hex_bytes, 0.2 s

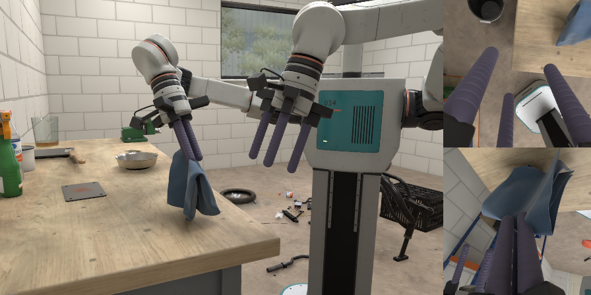R -61 142 681, 36 87 -33, -65 48 59, 9. L 90 125 579, -33 94 -11, -67 -15 73, 70. Camera 276, 0 17 98, 100 0 0

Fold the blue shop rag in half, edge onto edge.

88083882582777B849FFF80080080080080080064E
